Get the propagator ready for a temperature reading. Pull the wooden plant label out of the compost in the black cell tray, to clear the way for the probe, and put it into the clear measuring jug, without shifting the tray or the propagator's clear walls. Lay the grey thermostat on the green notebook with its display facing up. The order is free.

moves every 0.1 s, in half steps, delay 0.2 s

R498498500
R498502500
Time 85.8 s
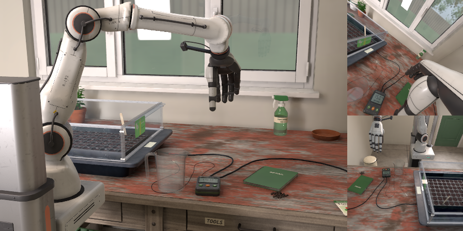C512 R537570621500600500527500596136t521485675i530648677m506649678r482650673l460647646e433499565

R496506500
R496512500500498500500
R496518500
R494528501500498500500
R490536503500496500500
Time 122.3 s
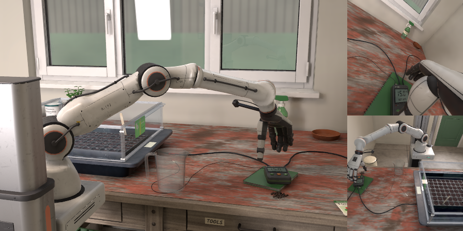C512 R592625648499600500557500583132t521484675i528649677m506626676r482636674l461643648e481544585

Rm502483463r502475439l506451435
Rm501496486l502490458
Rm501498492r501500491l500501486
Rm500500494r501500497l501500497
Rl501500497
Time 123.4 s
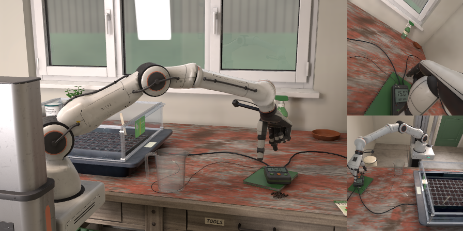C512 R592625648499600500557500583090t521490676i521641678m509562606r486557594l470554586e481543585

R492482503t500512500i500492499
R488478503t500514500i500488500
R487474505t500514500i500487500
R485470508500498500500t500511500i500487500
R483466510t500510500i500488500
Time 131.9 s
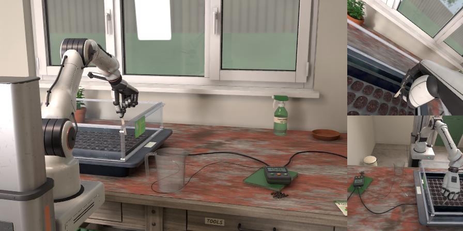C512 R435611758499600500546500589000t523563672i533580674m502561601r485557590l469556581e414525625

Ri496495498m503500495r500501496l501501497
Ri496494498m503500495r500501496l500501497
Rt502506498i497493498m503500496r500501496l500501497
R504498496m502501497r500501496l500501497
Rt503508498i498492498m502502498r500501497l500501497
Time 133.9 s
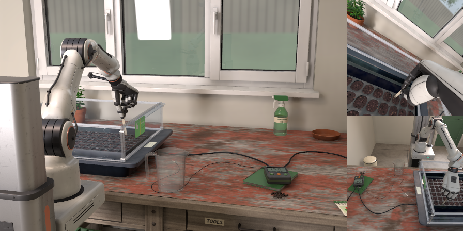C512 R436611758499600500545500589000t519563674i524580675m509564589r485561579l468559572e414525625

R500490498
R500488498
R500486498t501512495i502487495
R500486498
R500486498
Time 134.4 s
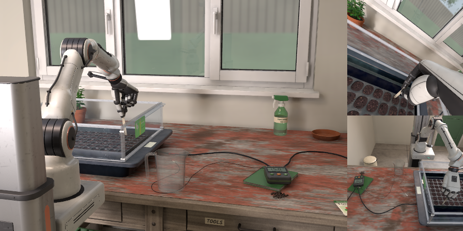C512 R435610758499600500545500589000t518563674i524580676m509564589r485561579l468559572e414524625

R500486498
R498484500
R498486500t500512495i502486495
R500486498
R500486496
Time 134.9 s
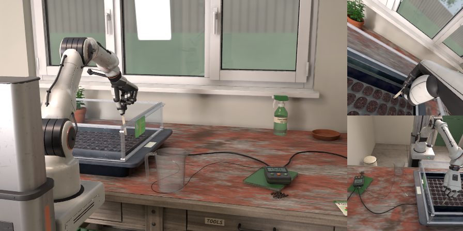C512 R435607758499600500545500589000t518564674i524580676m509564589r485561579l468559572e413524625

R500486498
R500486498
R500488498
R500486498
R500486498
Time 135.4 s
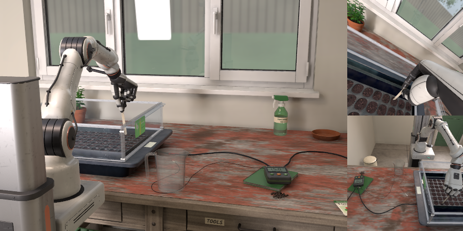C512 R435604758500600500545500589000t516564674i524579675m509564589r485561579l468559572e413524624

R500488498
R498488498
R498488498
R500486498
R500488498
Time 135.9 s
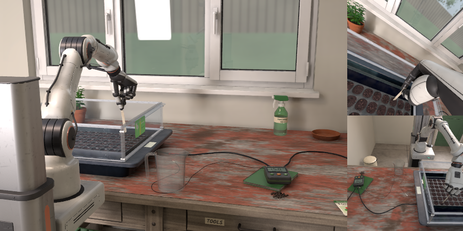C512 R434600758499600500545500589000t515564674i524579675m509564589r485561579l468559572e413523624

R500488498
R500488498
R502490498
R502492498t501511496i502488496
R500494498
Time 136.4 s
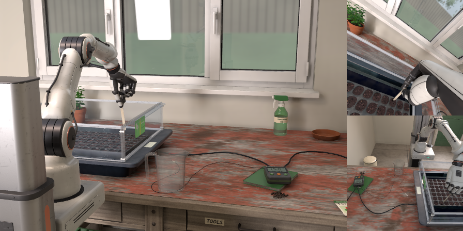C512 R434598759500600500545500589000t515564674i524579675m509564589r485561579l468559572e413523624

hold
hold
Rt505511496
hold
Rt506508498i500494498
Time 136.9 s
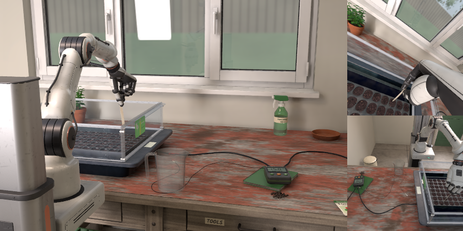C512 R434597759499600500545500589000t511565673i525577675m509564589r485561579l468559572e413523624

R502494496t507505499i500496499
R502490496t507504500i499498499
R502484496t507503500i499499499
R502480496t507502500
R499476494i500499500
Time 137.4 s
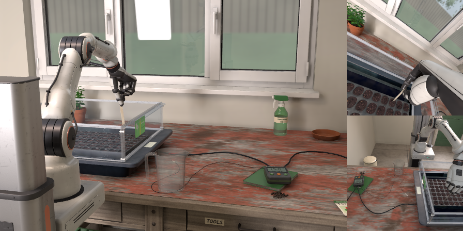C512 R434596758499600500545500589000t512564673i524577676m509564589r485561579l468559572e413523624

R499470492i500499500
R501466490t503503499
R501460490
R503458488
R502454484
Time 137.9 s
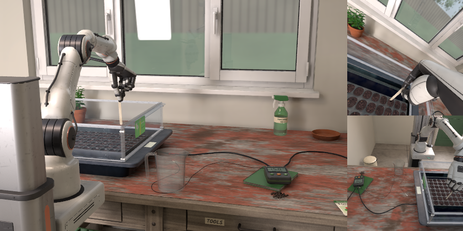C512 R433589757500600500545500589000t517562674i523581676m510564589r485561579l468559572e413521622

R504452481
R506448477
R507446473500502500500
R511442467
R514444460498502500500i500498500
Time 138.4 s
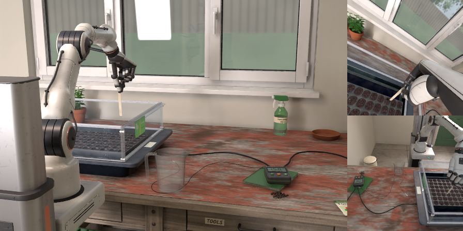C512 R434577753500600500545500589000t517562674i523581676m510564589r485561579l468559572e413518618

R517446456t502502500
R521448451498502500500
R524450443t501503500
R529458436500502500500i501497499
R535466430500504500500t501504499
